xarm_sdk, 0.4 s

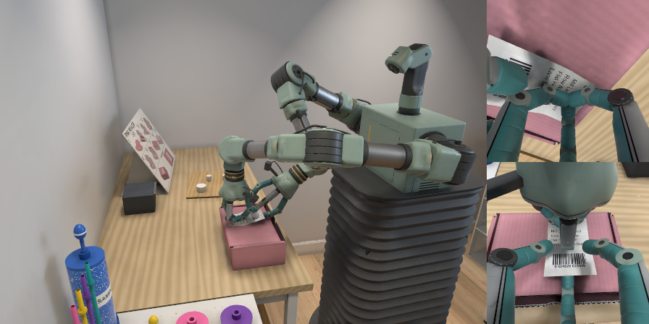R 509 -10 118, 76 -9 -64, -40 -85 -36, 47, tips 0 -30 147, 26 15 147, -30 17 146. L 579 -14 76, 1 -1 -100, 54 84 0, 0, tips 0 7 132, 5 -2 132, -5 -2 132. Base. Camera 781 949 677, -22 -90 -38, -97 23 -1
right.set_servo_cartesian([508.8, -9.6, 117.8, -150.9, -43.0, -45.8])
right.set_gripper_position(283)
right.move_thumb(0.0, -30.5, 146.8)
right.move_index(26.0, 14.9, 146.6)
right.move_middle(-29.9, 17.2, 146.4)
left.set_servo_cartesian([579.5, -13.9, 76.0, -179.9, 0.4, 147.2])
left.set_gripper_position(0)
left.move_thumb(0.0, 6.8, 131.9)
left.move_index(5.3, -1.9, 132.3)
left.move_middle(-4.9, -2.2, 132.4)
base.move(0.0, 0.0, 0.0)

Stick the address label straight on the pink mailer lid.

right.set_servo_cartesian([509.2, -9.7, 117.5, -151.0, -42.9, -45.8])
right.set_gripper_position(273)
right.move_thumb(0.0, -30.1, 146.8)
right.move_index(25.9, 14.7, 146.5)
right.move_middle(-28.4, 15.7, 146.4)
left.set_servo_cartesian([578.8, -12.8, 68.3, -179.9, 0.0, 147.2])
left.set_gripper_position(112)
left.move_thumb(0.0, -10.0, 117.4)
left.move_index(-18.7, 10.9, 108.0)
left.move_middle(18.9, 10.3, 107.3)
